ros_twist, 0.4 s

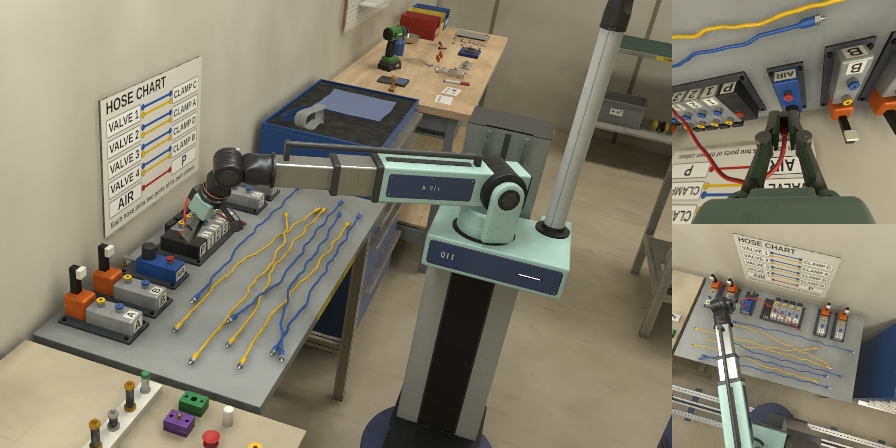R 339 -679 155, -7 -43 -90, 99 -17 0, 11. Base. Camera 1712 34 1020, -86 -22 -46, -30 94 12

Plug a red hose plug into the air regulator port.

twist: {linear: {x: 0.000, y: -0.079, z: -0.082}, angular: {x: -0.29, y: 0.02, z: 0.29}}
gripper: {position: 0.000}
cmd_vel: {linear: {x: 0.000, y: 0.000}, angular: {z: 0.000}}
